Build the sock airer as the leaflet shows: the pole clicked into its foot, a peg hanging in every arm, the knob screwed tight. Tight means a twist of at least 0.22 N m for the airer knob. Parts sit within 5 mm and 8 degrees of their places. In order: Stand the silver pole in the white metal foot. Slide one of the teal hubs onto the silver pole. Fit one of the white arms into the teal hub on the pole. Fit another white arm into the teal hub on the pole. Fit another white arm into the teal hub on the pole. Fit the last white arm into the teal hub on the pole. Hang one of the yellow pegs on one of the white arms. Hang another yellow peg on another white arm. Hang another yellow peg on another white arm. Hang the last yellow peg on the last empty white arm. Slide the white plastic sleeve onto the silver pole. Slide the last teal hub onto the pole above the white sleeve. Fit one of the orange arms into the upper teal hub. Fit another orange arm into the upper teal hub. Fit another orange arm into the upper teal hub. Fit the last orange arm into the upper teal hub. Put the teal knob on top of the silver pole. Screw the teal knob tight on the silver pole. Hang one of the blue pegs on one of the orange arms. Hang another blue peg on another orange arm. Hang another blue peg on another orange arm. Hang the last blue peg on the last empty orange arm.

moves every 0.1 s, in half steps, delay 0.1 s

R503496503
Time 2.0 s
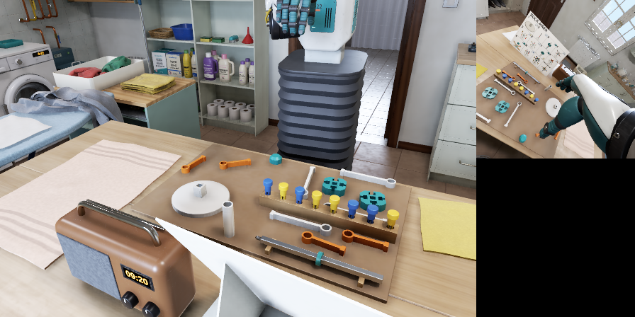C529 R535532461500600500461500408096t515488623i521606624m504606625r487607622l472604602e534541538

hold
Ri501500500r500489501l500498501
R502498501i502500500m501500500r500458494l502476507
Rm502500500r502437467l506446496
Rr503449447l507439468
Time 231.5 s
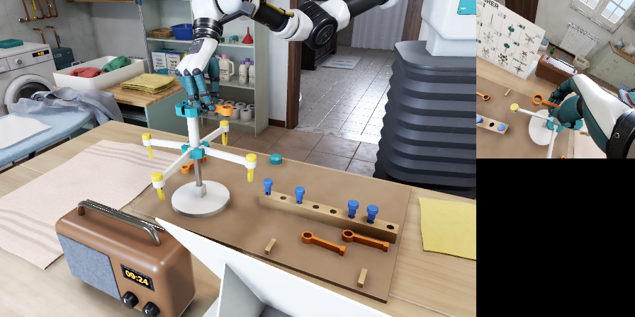C529 R481567435517598487446499416003t515535624i524553625m506554625r490543556l478541551e550539505

R503504503
R505506504
R505504504
R503502503
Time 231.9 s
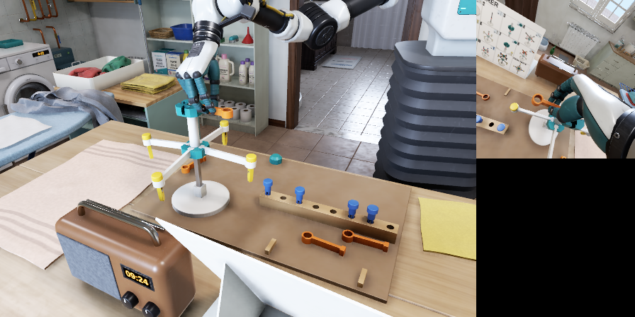C529 R481568435517598487446499416003t515535624i524553625m506554625r490543556l478541551e550540506

R504500501
hold
hold
hold
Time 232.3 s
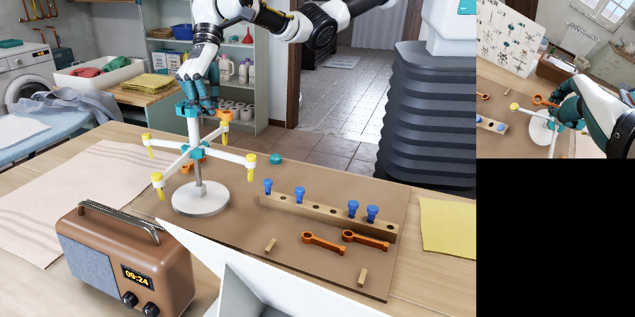C529 R481569435517598487446499416004t515535624i524553625m506554624r490543556l478541551e550540506

Rt501506498i499497499m500498499
R505494504t499500500i500499500m500499500
Rt500498500i500502500m500502500
Rt500496500i500504500m500504500
Rt500493500i501511500m500510500r500499502l500499501
R505496504i500510500r500497503l501498505
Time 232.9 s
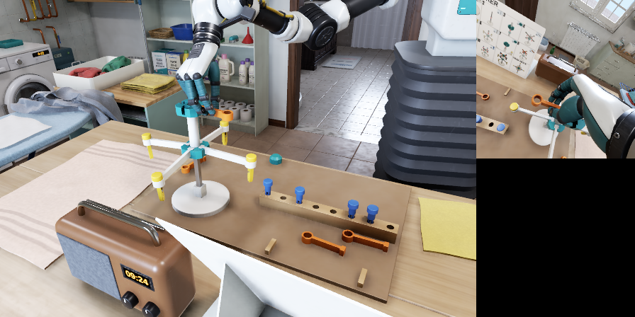C529 R481569435517598487446499416013t515531625i524558625m506559625r490543556l478541551e550540506

Rt500498500r500498506l500499504
Rr500499504l500499503
Rl500499504
Rr500500502l501499504
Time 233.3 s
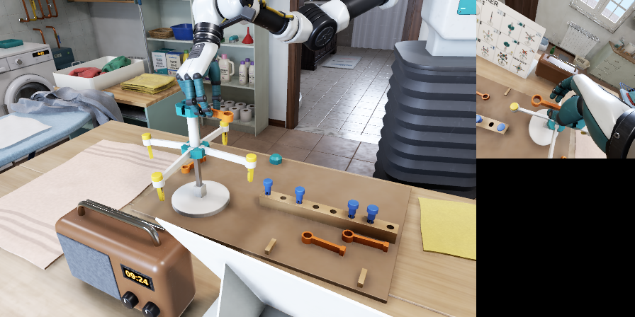C529 R481569435517598487446499416021t515528625i524565625m506565625r490540561l478539556e550540506

Rr500500502l501500504
Rr500500502
Rr500500502
Rr500500502
Rr500500502
hold
R505494504
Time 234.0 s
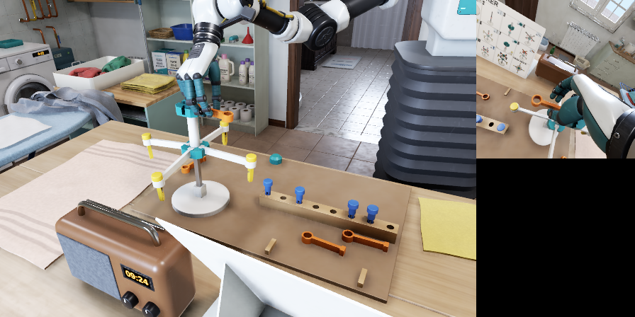C529 R481569435517598487446499416021t515528625i524565625m506565625r490540566l479539560e550540506

hold
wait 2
R504476501
R504454499
R511440493
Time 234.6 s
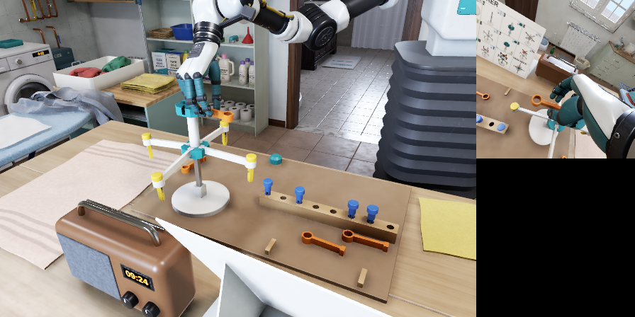C529 R481566435517598487446499416021t515528625i524565625m506565625r490540566l479539560e550538505

R522446484
R552470468
R580500456
R597536448498500501500
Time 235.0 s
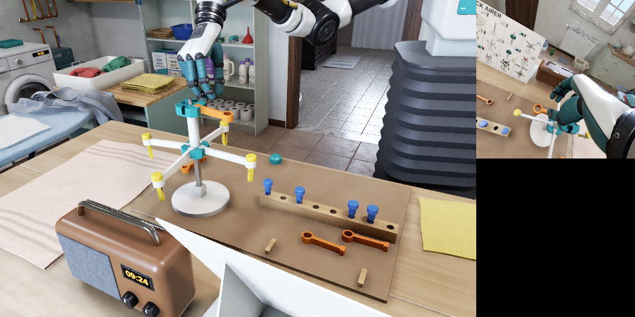C529 R488558430517598487446498416021t515528625i524565625m506565625r490540566l479539560e552541503

R601558443
R595576443498500501500
R588584443496500501500
R582592450
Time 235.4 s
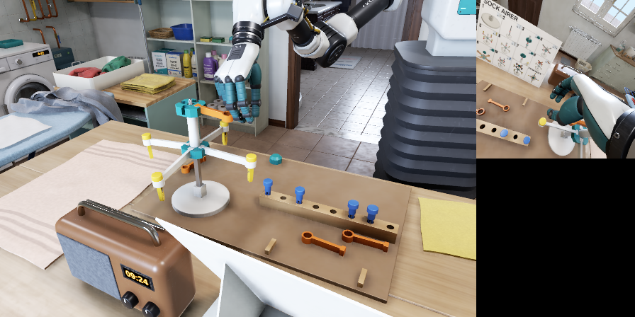C529 R506571418516598486445496416021t515528625i524565625m506565625r490540566l479539560e561557502

R577596454
R574598456498500501500
R575600458496502501500
R575604460
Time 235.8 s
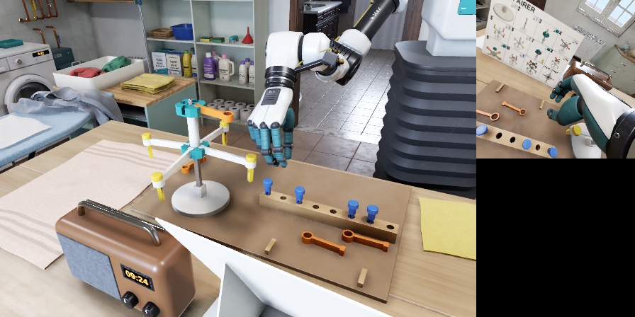C529 R522592407515597484445495416021t515528625i524565625m506565625r490540566l479539560e573568500

R570600463498500501500
R563594465
R557584469498500501500
R540560479
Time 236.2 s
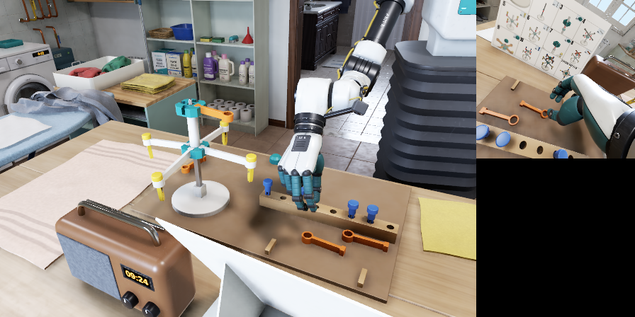C529 R535613399515597482445494417021t515528625i524565625m506565625r490540566l479539560e585574495

R529540488
R514516494
R506504500499500502500
hold
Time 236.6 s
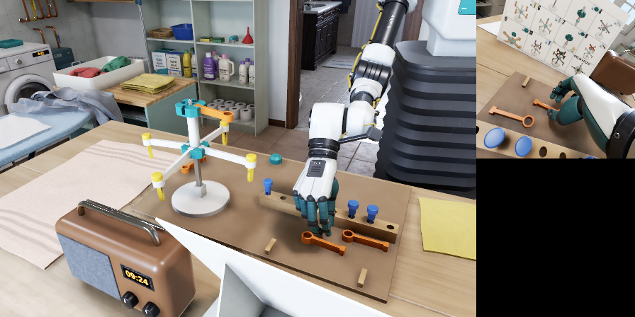C529 R540621396515597482445493417021t515528625i524565625m506565625r490540566l479539560e588574494

hold
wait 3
R500496500
hold
hold
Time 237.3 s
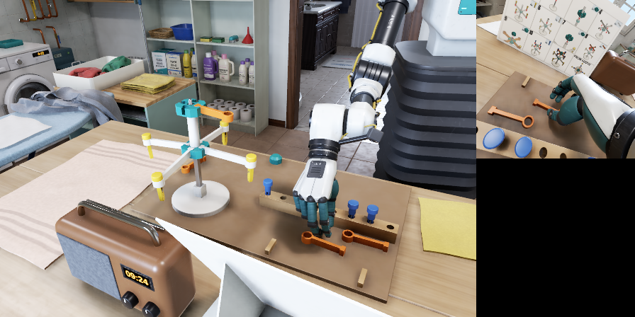C529 R539621396515597481445492417021t515528625i524565625m506565625r490540566l479539560e588574494

hold
R502518499
R504538495
R504546495500502500500
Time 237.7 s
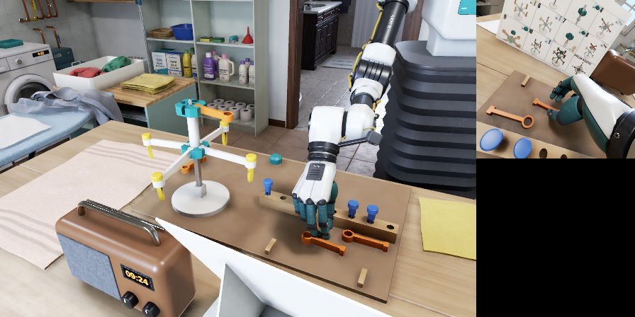C529 R539625396515597482445493417021t515528625i524565625m506565625r490540566l479539560e588573492

R503538497
R502520501
hold
hold
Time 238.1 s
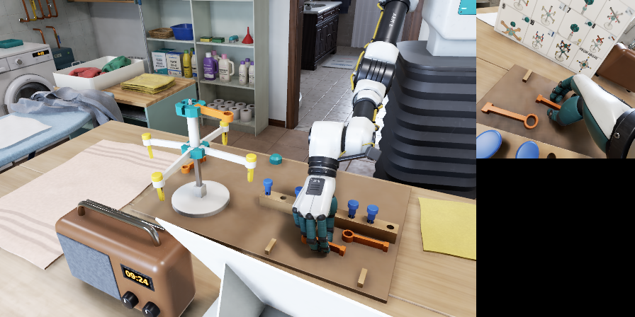C529 R539630395515597481444492417021t515529624i524565625m506565625r490540566l479539560e589572491

hold
hold
R501500502
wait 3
Rt499505500i500495500m500496500
hold
Rt499506500i500495500m500496501
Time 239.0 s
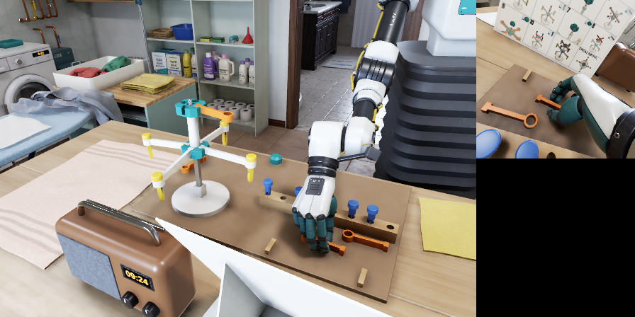C529 R539630395514597482444493417018t516530625i524562626m506563625r490540566l479539560e589572490

Rt500506500i500495500m500496501
Rt500506500i500495500m500495500
Rt500506500i500494500m500494500
Rt500502500m500494500
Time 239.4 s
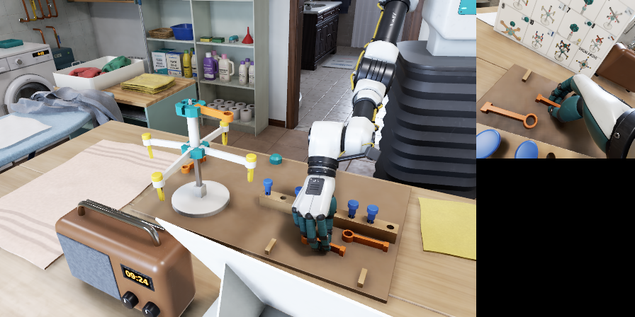C529 R539630395514597481444492417006t515536625i524557626m506558626r490540566l479539560e589572490

Rt500503499i499498499m500499499
Rt500509497i499496498m500497498r500500499l500500499
Rt501516494i498494497m500495496r500500497l500500497
Rt502518493i498492497m499493496l501500497
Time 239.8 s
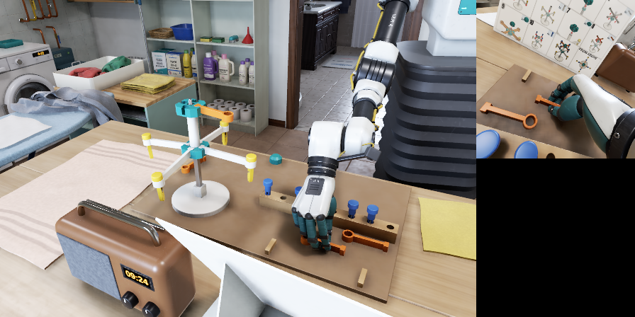C529 R539630395514597481444492417004t515537625i524556626m506557625r490540565l479539559e589572491

R503496503r500500497
R502478501t502516494i498491497m499492497r500500497l501501498
R499454502l500500498
R494432505499504502500r500500497l500500498
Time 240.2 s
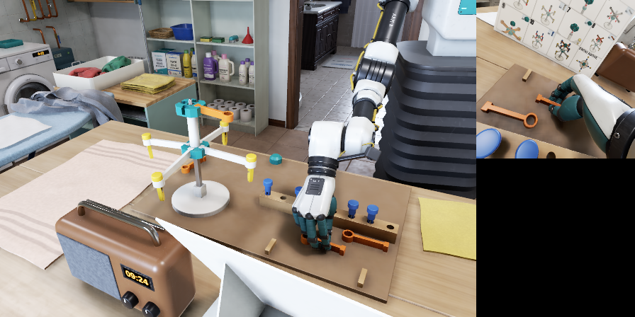C529 R539629395514597482444493417003t515538624i524556626m506557625r490540561l479540556e589573491

R490420514499510502500m500493497r500500497l500500498
R480408523501520504500
R469394534502532507500r500501497l500501498
R455386545503540509500
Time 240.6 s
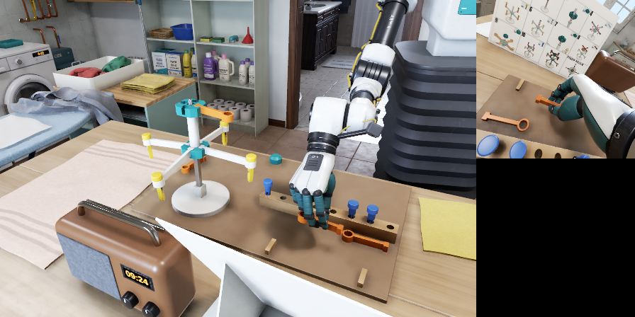C529 R535612398510598480436491423003t515538624i524556626m506557625r490540559l479540553e587575496

R448384553505546510500
R445388558507552512500r499501499l500501499
R443394558507556512500
R437396562507558512500
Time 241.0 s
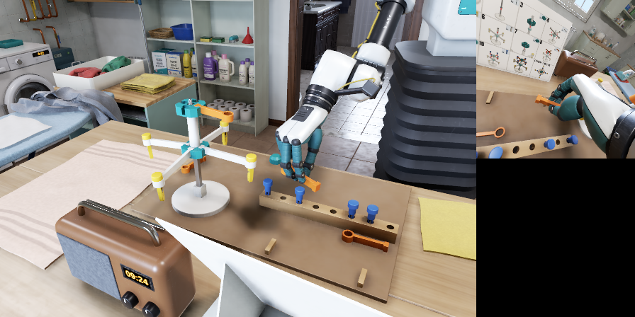C529 R524590409496598482415488448003t515538624i524556626m506557625r490541557l478541552e584573496

R434396566506560514500r500502499
R429402568506562514500
R425410567506562514500
R423414568506560514500
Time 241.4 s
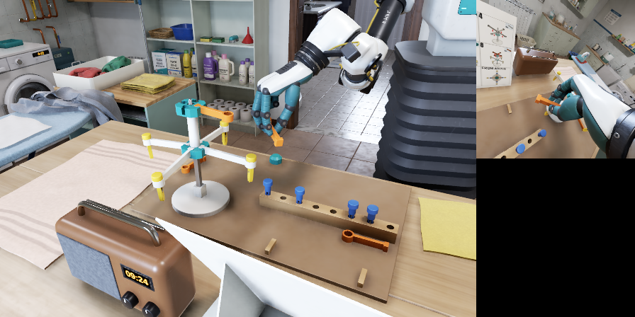C529 R509571423482598490403480487003t515538624i524556626m506557625r490543556l478541551e578565491

R422416570507558512500
R421426574507554512500
R418438577507550512500
R415456581505544510500
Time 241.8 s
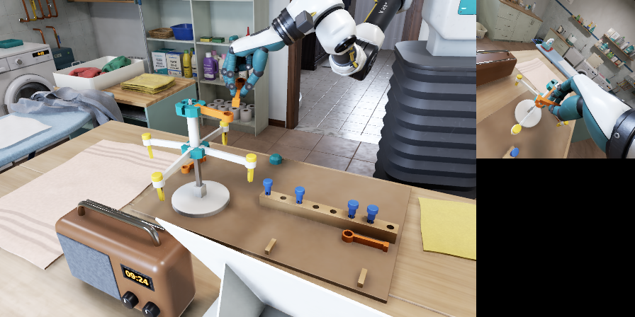C529 R493555438472596504407472524003t515538624i524556626m506557625r490543556l478541551e570553487

R418476577503536509500
R437504562504526507500
R462530541503516505500
R485538521501508502500
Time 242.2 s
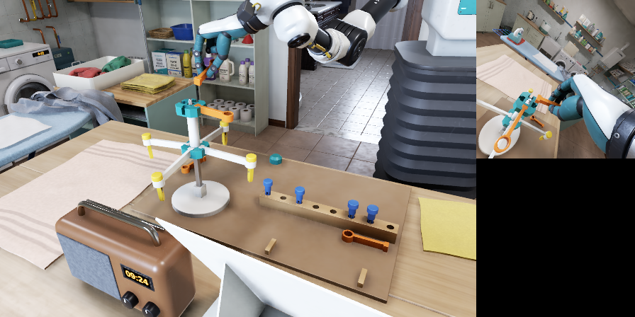C529 R477553452469594513417466544003t515538624i524556626m506557625r490543556l478541551e564547489

R498534508
R504518501
hold
hold
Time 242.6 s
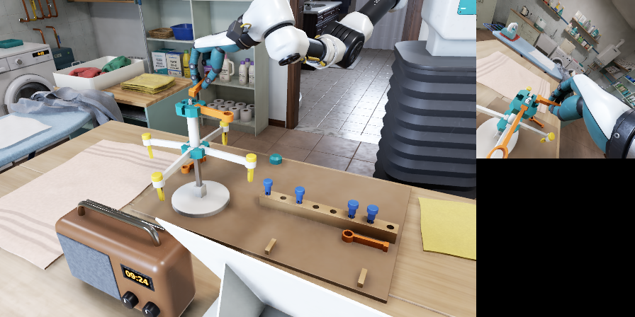C529 R476560453469594515418466546003t515538624i524556626m506557625r490543556l478541551e565549490

hold
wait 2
R506494502
hold
hold
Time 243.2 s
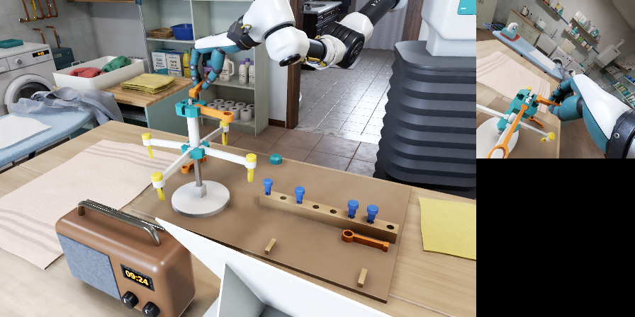C529 R476560453469594514418466546003t515538624i524556626m506557625r490543556l478541551e565550491

hold
R505500504501498502500
R509506505503496505500
R508510507
R505508504
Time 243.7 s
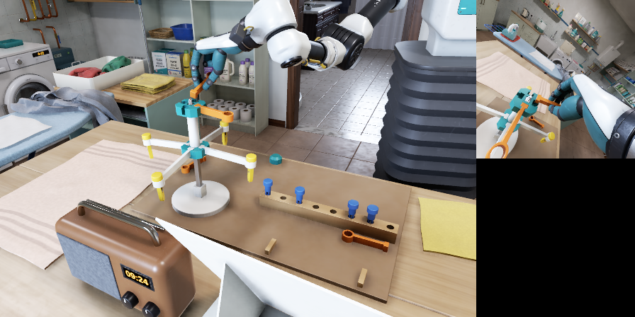C529 R477561454467593515418464544003t515538624i524556626m506557625r490543556l478541551e565552492

R501504502
R502500501
R502498501498500501500
R504498501494500505500
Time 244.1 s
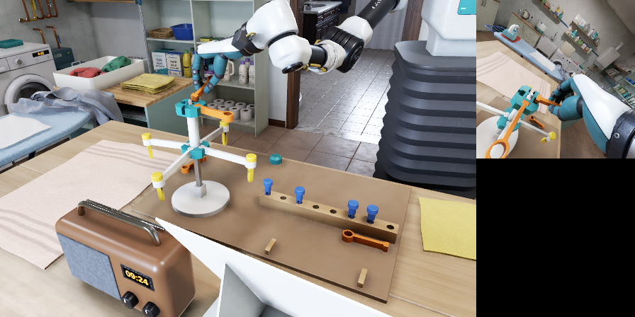C529 R476563454467593515418463544003t515538624i524556626m506557625r490543556l478541551e565553492

R506502506488500507500
R508504509480500511500
R507506511478500512500
R508506509478498512500
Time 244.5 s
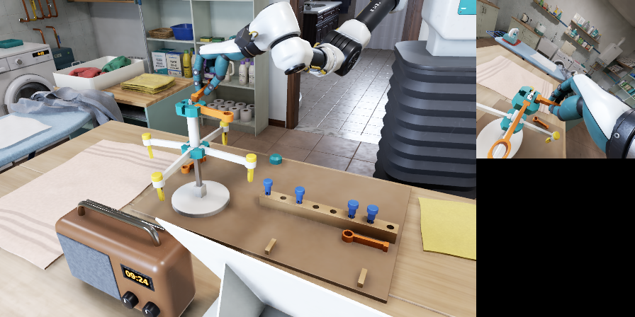C529 R477564454461592505420463548003t515538624i524556626m506557625r490543556l478541551e565558499

R509502505486498506500
R508498500492500498500
R504496499492500485500
R501498502489500476500
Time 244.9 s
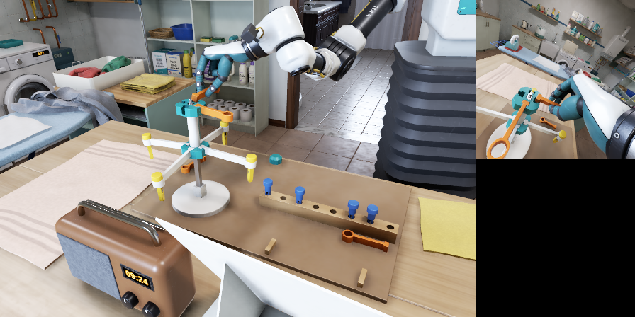C529 R478565454459591497421466551003t516538624i524556626m506556625r490543556l478541551e564560502

R496498505484500470500
R496500507483500472500
R496500505489500482500
R499502504t501513496m499495498l500500499
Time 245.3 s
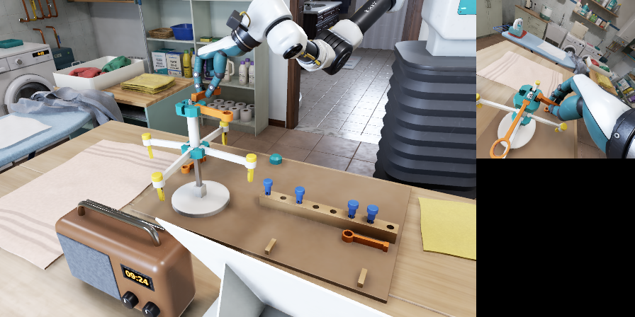C529 R477565455477596486416487553003t516538624i524556626m506556625r490543556l478541551e560555503

R499502502501500498500
R502500501t501514495m499494497
Rt501516494
hold
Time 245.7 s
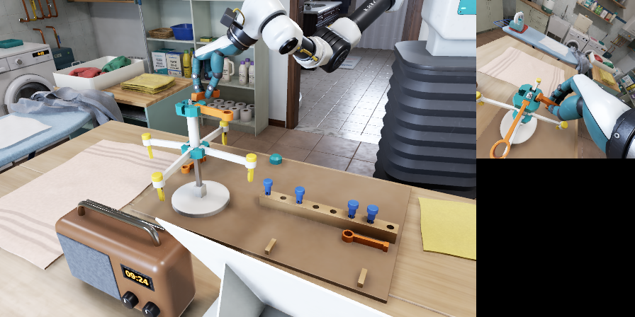C529 R477566455478597486416489553003t515538625i523556626m506556625r490543556l478541551e559555503

hold
R502492501
R502486499
R502486499
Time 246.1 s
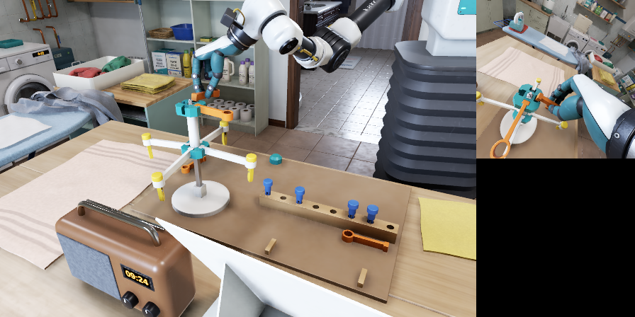C529 R477565455478597486416489553003t515538624i523556626m505556625r490543556l478541550e559555502

hold
R503494503
hold
hold
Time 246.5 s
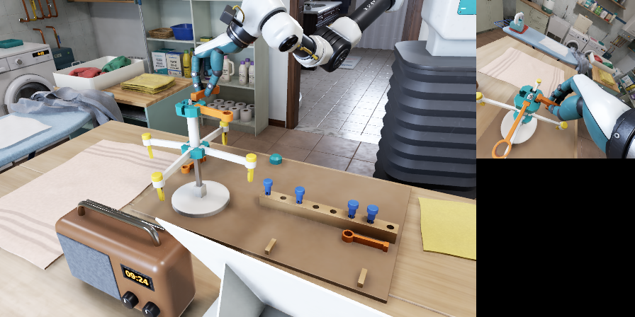C529 R477565455479597486416489553003t515538624i523556626m505556625r490543556l478541550e559554502

hold
R502492499508500500500
R503488497517500499500
R504488493523500499500
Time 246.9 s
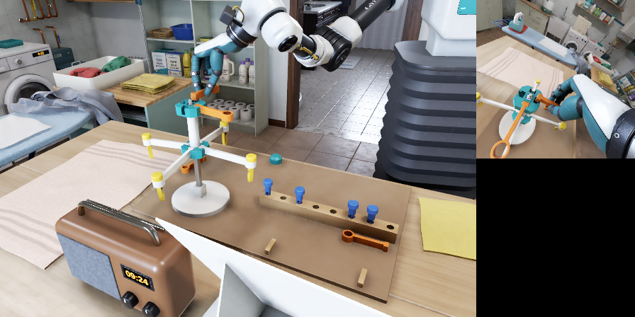C529 R477564454479597491416487552003t515538624i523556626m505556625r490543556l478541550e560553499

R504488495523500499500
R504490495523500501500
R503490497521500500500
R505490497521500500500
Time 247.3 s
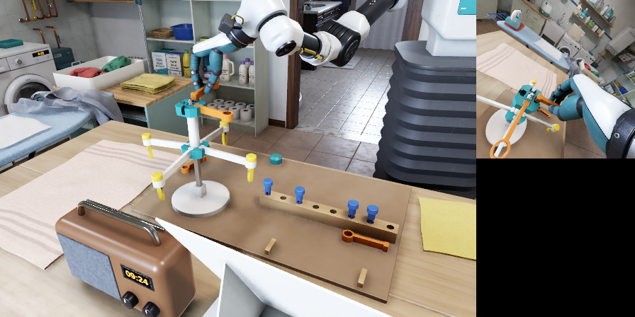C529 R477563453480598507416479550003t515538624i523556626m505556625r490543556l478541550e563547491

R502488499521500500500
R502490499523500501500
R502490499521500500500
R504496499515500500500
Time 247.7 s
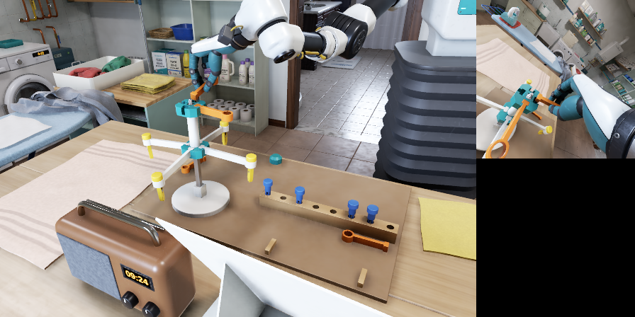C529 R477561453481595522416472546003t515538624i523556626m505556625r490543556l478541550e565541485

R502502501
R501504502
hold
R504498501496500501500t500515495
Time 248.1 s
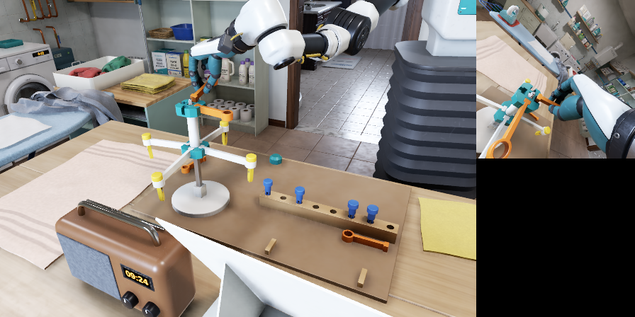C529 R476562453480595525416471545003t515538624i523556626m505556625r490543556l478541550e565540484

R504500501493500502500
R505502506488502507500
R505504510482502511500
R507506511478500512500
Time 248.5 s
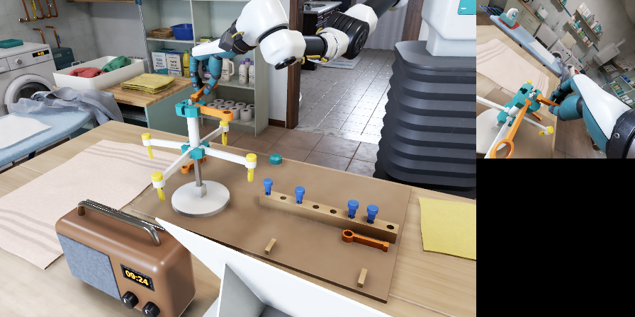C529 R476563453476596517417471548003t514538625i523555626m505556625r490543556l478541550e565545488

R508504509478498512500
R509502505486500506500
R510500503492500498500
R506498502491500487500
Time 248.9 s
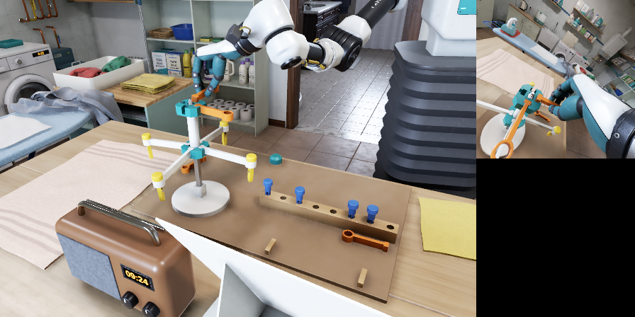C529 R477565454472596506418473551003t514538625i523555626m505556625r490543556l478541550e564552493

R499498504489500476500
R496496507484500470500
R496496507484500470500
R498500506489500482500
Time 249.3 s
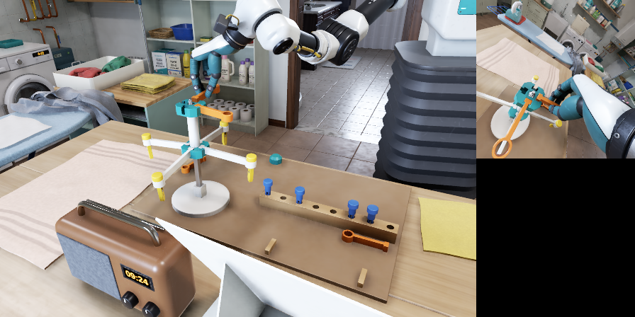C529 R477565454490599496415494553003t515538625i523555626m505556625r490543556l478541550e560546493

R501502504
hold
R503496503
hold
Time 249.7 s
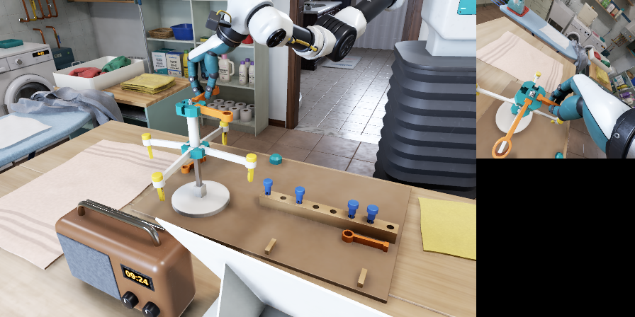C529 R476566454493600494415497553003t514538625i523555626m505556625r490543556l478541550e560545493

hold
hold
R501498502
R501502502
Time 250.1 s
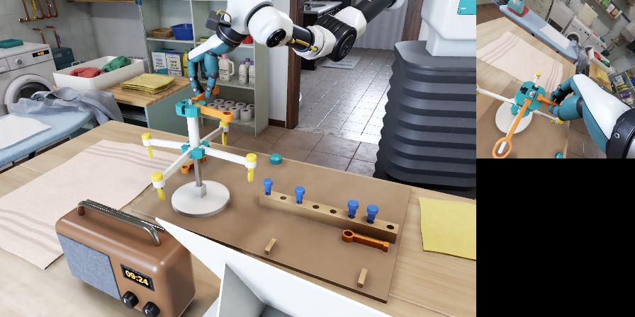C529 R476566454493600494415497553003t514538625i523555626m505556625r490543556l478541550e560545493

R502504501
R504504501
R506504502
R505502504
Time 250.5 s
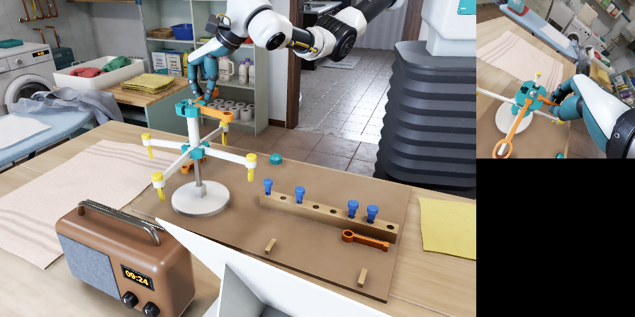C529 R476568454493600494415497553003t514538625i523555626m505556625r490543556l478541550e560546494

R503500503
hold
hold
hold
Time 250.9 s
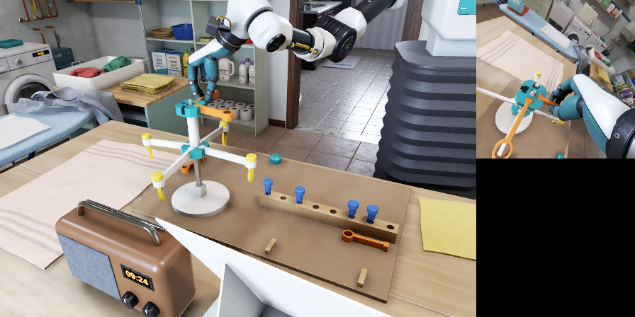C529 R476568454493600494415497553003t514538625i523555626m505556625r490543556l478541550e560546494

hold
hold
R506498502t502515494i499491496
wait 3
Rt501512496i498493498m500495498
R504498501t500505499i499497499m500498499
Rt500499500i500501500m500501500
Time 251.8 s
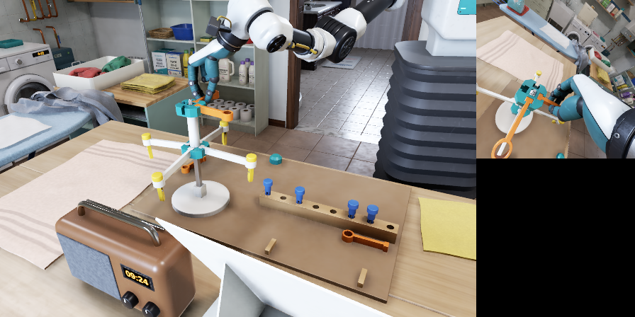C529 R476569454493600494415497553003t515538624i524555625m506556625r490543556l478541550e560546494

Rt500497500i500503500m500503500
R504496501t500495500i500505500m500505500
Rt500492500i500509500m500508500r500499502l500499501
Rt500494500m500506500r500498506l501498505
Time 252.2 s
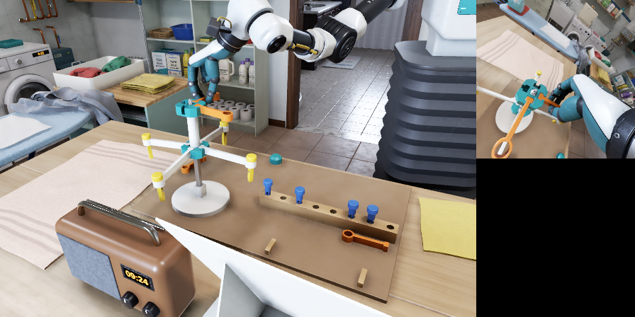C529 R476569454493600494415497553011t515533625i524559625m506560625r490543556l478541550e560546494

Ri499504500r500498504l501499504
Rm501500500r500498506l501499506
Rr500499505
Rr500499505l500499504
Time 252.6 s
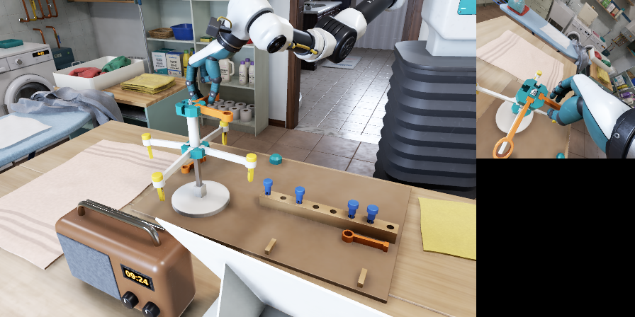C529 R476569454493600494415497553021t515529625i524565625m506565625r490541562l479539556e560546494

Rr500500502l500500502
Rr500500501
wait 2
R503476505
R501454504
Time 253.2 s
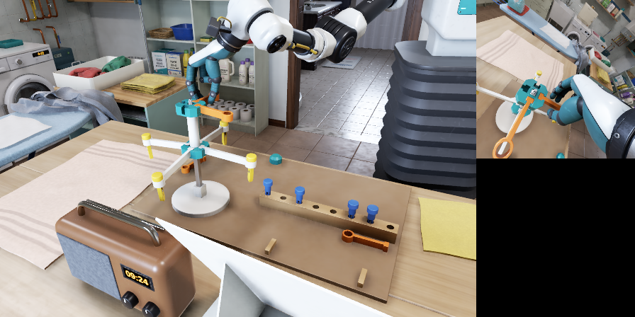C529 R476569454493600494415497553021t515529625i523565625m507564625r490540566l478539559e560546494

R506442502500498500500
R516450496501496498500
R539468481501492496500
R561492464504488495500
